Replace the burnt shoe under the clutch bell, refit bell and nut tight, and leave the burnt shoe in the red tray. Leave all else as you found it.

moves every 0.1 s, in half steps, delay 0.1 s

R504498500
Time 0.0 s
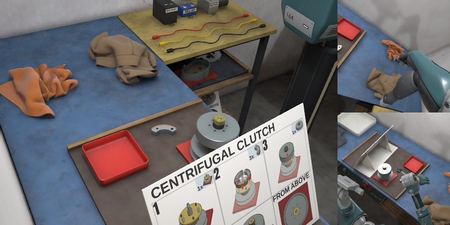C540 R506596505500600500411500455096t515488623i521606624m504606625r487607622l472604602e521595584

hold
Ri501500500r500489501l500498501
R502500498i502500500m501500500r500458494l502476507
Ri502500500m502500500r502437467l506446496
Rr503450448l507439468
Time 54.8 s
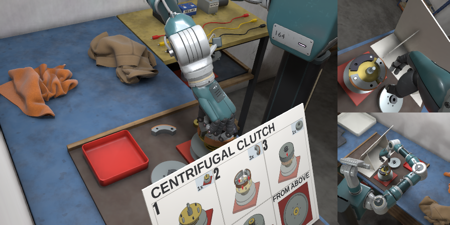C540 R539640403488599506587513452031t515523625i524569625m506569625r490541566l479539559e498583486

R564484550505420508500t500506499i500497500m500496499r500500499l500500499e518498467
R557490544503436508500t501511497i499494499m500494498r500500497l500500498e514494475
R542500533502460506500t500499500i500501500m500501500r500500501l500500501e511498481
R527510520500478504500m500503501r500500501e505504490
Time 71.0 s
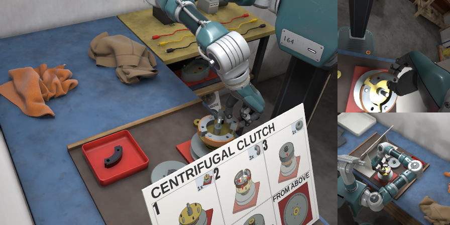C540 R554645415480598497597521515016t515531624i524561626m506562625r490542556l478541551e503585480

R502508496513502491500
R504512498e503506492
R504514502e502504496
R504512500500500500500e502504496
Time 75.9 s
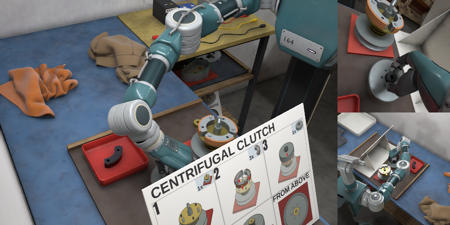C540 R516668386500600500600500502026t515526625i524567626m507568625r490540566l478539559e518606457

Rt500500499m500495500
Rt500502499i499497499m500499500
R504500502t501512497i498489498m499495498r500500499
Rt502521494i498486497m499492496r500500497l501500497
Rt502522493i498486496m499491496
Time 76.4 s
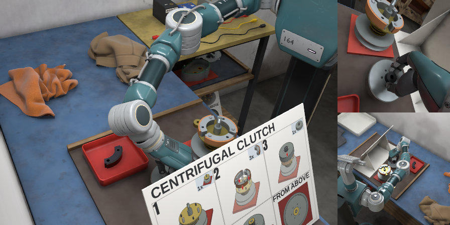C540 R516668386500600500600500502023t515527624i524566626m506565625r490540566l478539559e518606457

Rt502522493r500500497
R504498502t502522493i498486496r500500497l501501498
R504494502t502523493l501501498
R504488502m500492497r500500497l500501498
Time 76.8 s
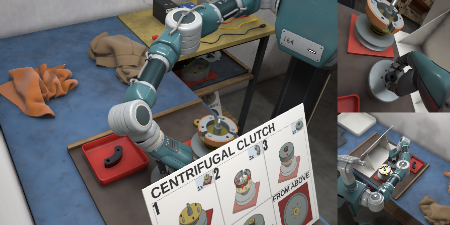C540 R516668386500600500600500502021t515528624i525565626m506564625r490540562l479539556e518606457

R504478502t503525491i497485495m500491496r500500497l500500498
R504460502t503527490i496484494m500489495l500500498
R504438504500496500500t504528489i496483494m500488495r500501498l500501498
R509412507500492500500e496454496
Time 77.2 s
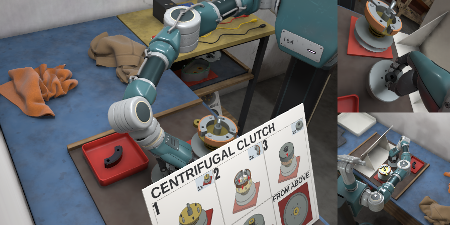C540 R516665386500600500600500502020t514529624i525565626m506564625r490540559l479540553e516604458

R515390511500486500500r499501498l500501499e496442496
R525380520500480500500i497482494r499501499l500501499
R539386535502478500500e484446523
R554396550502478500500e475446540
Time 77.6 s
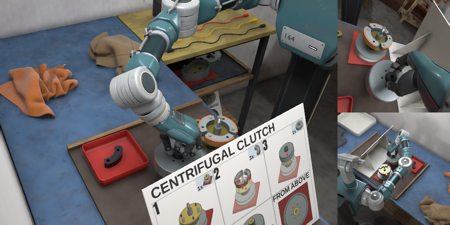C540 R519645388500600500599500512020t514529624i524565626m506564625r490541557l478541551e514594460

R569414565500476500500r500501499e469454548
R579434573500476500500e470466552
R584458578502478500500e472484552
R577478573502484498500e477492542
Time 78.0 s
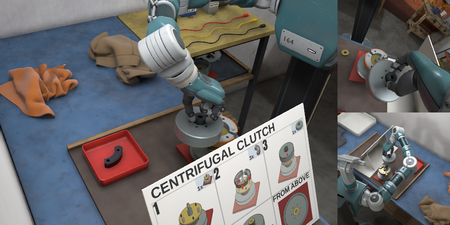C540 R531628400499600500596501528020t515529624i524565626m506564625r490542556l478542551e508584470

R564500560502490498500e482500533
R543522539502494498500e488512523
R523544516e493526509
R508552503e496530500
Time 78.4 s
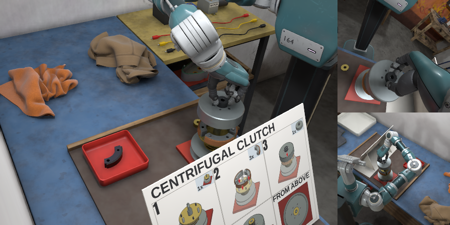C540 R543626412499600500593501536020t515530624i525565626m506564625r490542556l478542551e504584478

R504542500e498520500
R504522500
hold
hold
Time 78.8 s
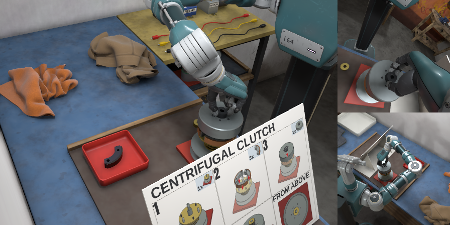C540 R544636413500600501593500536020t515529624i525565626m506564625r490542556l478542551e503588478

hold
R502500502
R500506502
R500514502
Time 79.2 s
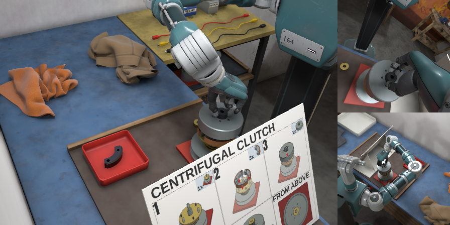C540 R544636413500600501593500536020t515529624i525565626m506564625r490542556l478542551e503588478

R500518500
R502520500
R504520500
R504520500
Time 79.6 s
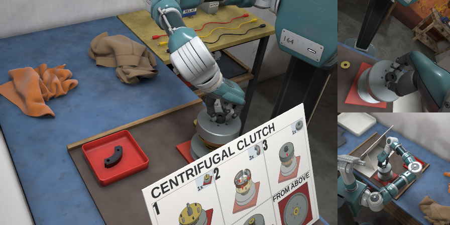C540 R543641413500600501593500536020t515529624i525565626m506564625r490542556l478542551e503591478

R504518502
R504514502
R504510502t503521493i497486495m500491496r500501500
R504504500t501507498i499495499m500497499r500501500
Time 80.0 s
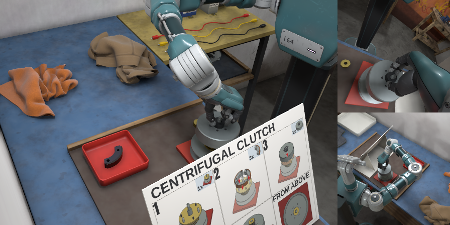C540 R544645413500600501593500536020t515529624i524565626m506564625r490542556l478542551e503593478

Rt500499500i500501500m500501500r500499500
R502498500i500502500m500502500r500499500
Rt500499500i500502500m500502500
Rt500499500i500502500m500502500
Rt500495500i500507500m500506500r500500501l500499501
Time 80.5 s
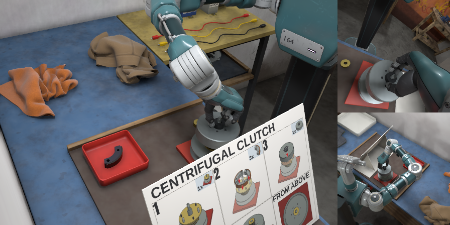C540 R544645413500600501593500536025t514527625i525567626m506566625r490542556l478542551e503593478

Rt500490500i499511499m500511500r500498503
Rt500489500i499511499m500511500r500499506l500498505
Ri499506499m501506500l500499504
Ri500502500r500500503l501498504
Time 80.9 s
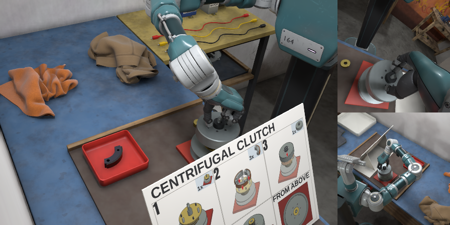C540 R544645413500600501593500536044t514518625i524577626m506577625r490540559l478540553e503593478

Rt501499500r500500502l501499503
R502496500r500500502
R502486500r500500502
R502476504r500500502l500500502e500484500
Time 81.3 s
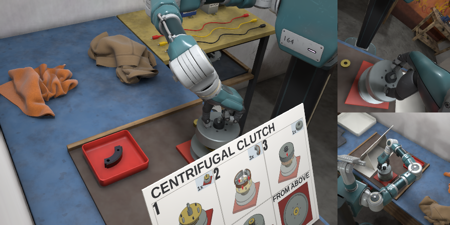C540 R544645413500600501593500536049t515515624i524579626m507578625r490541564l479539558e503593478

R501466514r500500502e495476514
R496468528500498500500
R487488549500494500500
R481516570500492500500t500504500i500496500m500496500
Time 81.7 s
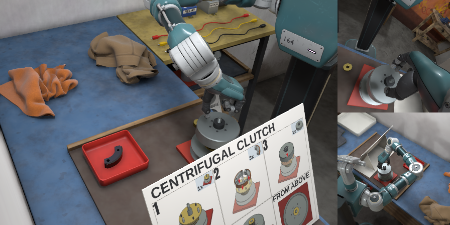C540 R543639417500600501593500537049t515515624i524579626m507578625r490540566l479539559e502590481

R474542590500488500500t500505500i500495500m500495500
R471560600500486500500t500502500i500499500m500499500e476526584
R475578596500486500500t500507499i500497499m500498499r500500499l500501499
R481588579500486500500t500500499i500499500m499500500r500499500l500501500
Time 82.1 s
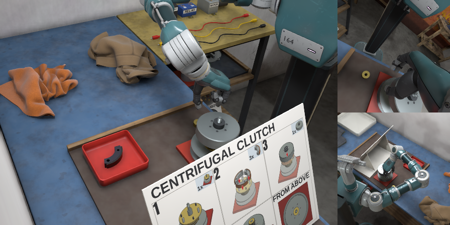C540 R538646433500600500590500544042t515518625i524575626m507575625r490541566l479539560e497593495

R490590553502488500500t500506499i500496499m500496499r500500499l500500499
R494578528502492500500t500499500i500500501m500501500r499500500l501500500e499528516
R499556512500496500500t500503500i500499500m500499500r500501500e502518500
R500532504t500498501i500501500m500501501r500500501l500500501e502512498
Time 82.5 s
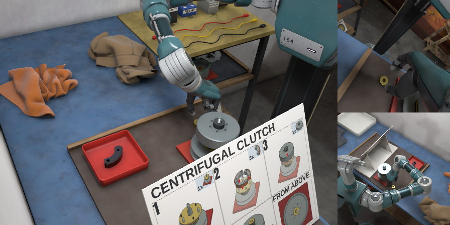C540 R535664445500600500586499551036t515522624i524573625m506573624r490540565l478539559e496601504

R502514502500498502500l500500501
hold
Rt500499500
hold
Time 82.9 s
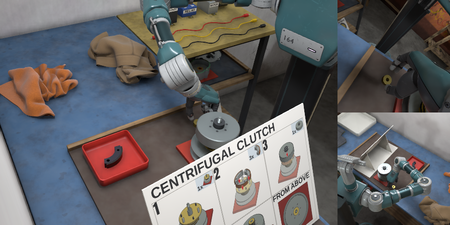C540 R534668445500600500585500552039t515520624i524574625m506574625r490540566l479539560e496602504

hold
R504506498
R506514498
R508526497
R506532498t500501500m500499500
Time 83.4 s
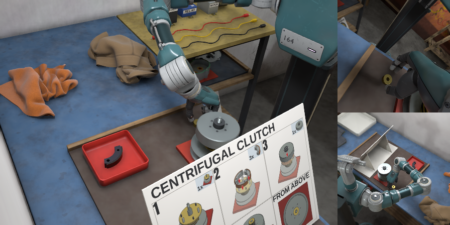C540 R535670445500600500585500552039t515520624i524574625m506574625r490540566l479539560e496603504

R504530500t500505500i500496500m500495500
R502520500
R502510500t500505500i500496500m500495500
Rt500504500i500496500m500495500
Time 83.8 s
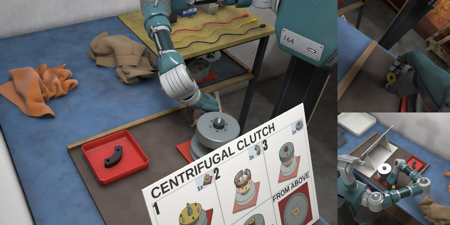C540 R535675445500600500585500552031t515524624i524571625m506569625r490540566l479539560e496606503

Rt500504500i500496500m500495500
Rt500504500i500496500m500495500
Rt499500500i500496500m500495500
Rt500502499i499500500m500499499
Rt500509498i499498499m500497498r500500499l500500499
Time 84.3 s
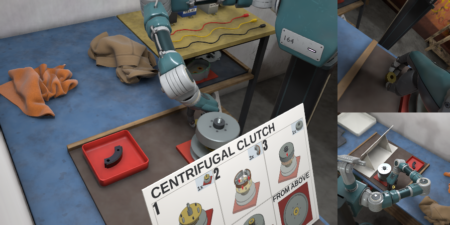C540 R535676445500600500585500552024t515526625i524566625m506564626r490540566l479539560e496606503

Rt501516496i499496499m500495498r500500497l500500497
Rt502518495i499493498m500492497l501500497
R504496502i499492498r500500497
R504488500m499490497r500500497l501501498
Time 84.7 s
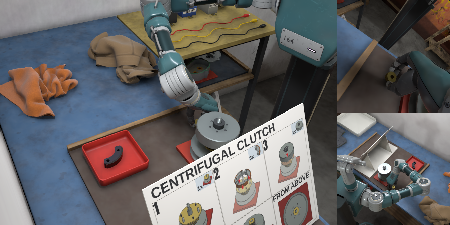C540 R535676445500600500585500552022t515529624i523566625m506565625r490540564l479539557e496606503

R504476500t501516496l501500498
R504456498500494500500r500500497l500500498
R504434496500484500500t500516495i499492498m500491496r500500497l500500498e499468486
R505412486500462500500e501452464
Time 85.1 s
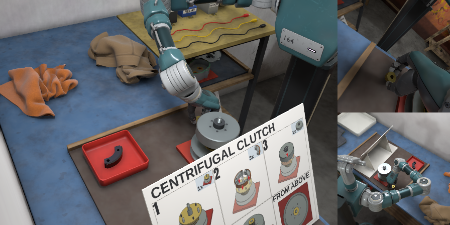C540 R535671445500600500585500553021t516529624i523566625m506564626r490540561l479540555e496605503

R508398475500440500500r500501497l500501498
R513392459500426500500
R520396440502422500500e535414395
R525410422502422500500r500501499l500501499e554390382
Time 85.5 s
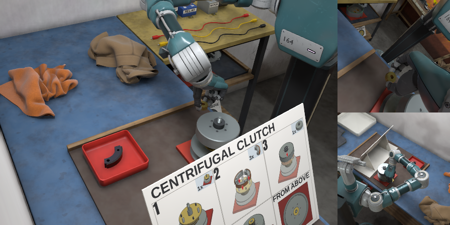C540 R536652440500600499560500580021t516529624i523566625m506564625r490541557l479541552e498595492

R528426414500424502500e570388385
R530444414500430502500e577414398
R527460422500442502500m500492497r499501499e570448415
R522480436500462500500e552482436
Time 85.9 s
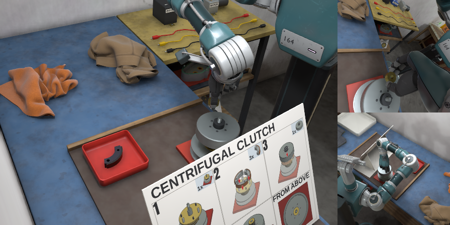C540 R541636423500600500511500599021t516529624i523566625m506564625r490542557l478542551e510574470

R515498453500478500500
R508512475
R503518490498496500500
R502512500
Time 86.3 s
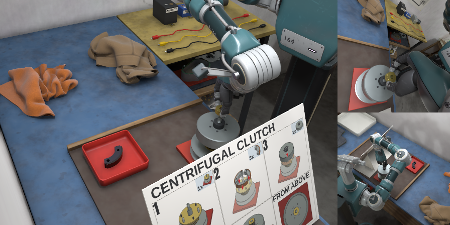C540 R544635413500600501492499600021t516529624i524566625m506564625r490542556l478542551e518573460

hold
hold
hold
R504502500
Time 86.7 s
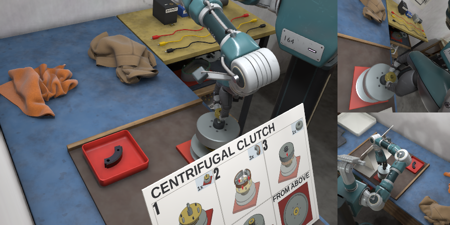C540 R544636413500600500491500600021t516529624i524566625m506564625r490542556l478542551e518573460

R504506502
R504510502t499516495r500501500
R504512502
R504512500
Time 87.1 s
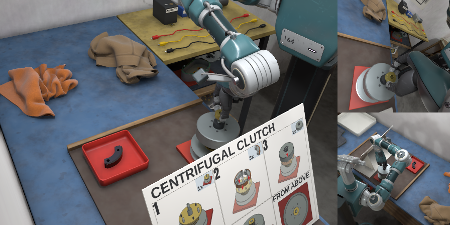C540 R544638413500600500492500600021t515529624i524566625m506564626r490543556l478542551e518574460

R504512500
R502510500
R502508500
hold
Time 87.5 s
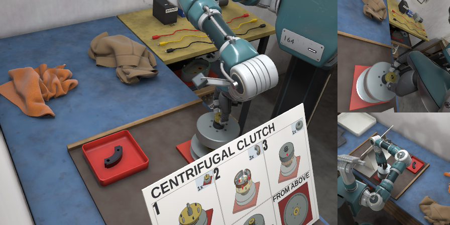C540 R544640413500600500492500600021t514529624i524566625m506564626r490543556l478542551e518576459

hold
R502500500500550500500t501517495i499492498m500490496e491504511
R502500500500600502500t501518494
R500500502500626500500t502519494i499491497l500500499e461512545
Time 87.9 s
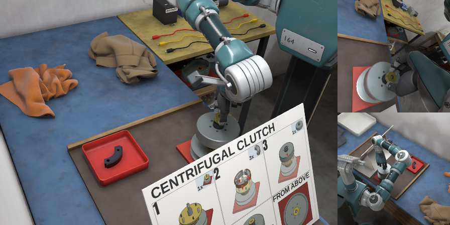C540 R544640413500600500513500599021t514529624i524566625m507564626r490543556l478542551e517576460

R500500502500626500500m499489495e454504561
R500500502498628500500
R502500502498628500500e448496592
R502500502498628500500e453486602
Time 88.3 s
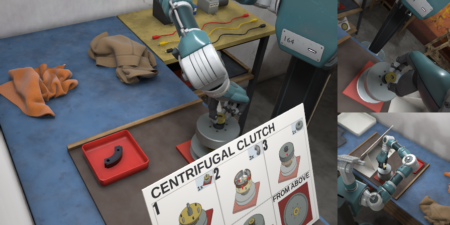C540 R544641413499600500585501552021t514529624i524565625m506564625r490543556l478542551e509577471

R502500502500628500500e463476603
R502500502500628500500e473466604
R502500502498626500500e489448595
R502500504496618500500
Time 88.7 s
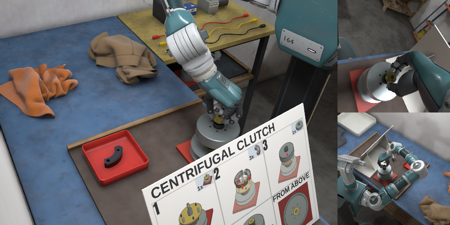C540 R544641413499600501594501466020t514529624i524565625m506564625r490543556l478542551e501572491

R504500504498608500500e533398544
R504500502498586500500
R504500502498556500500
R504500502498532502500t504519494i498492498m500490496
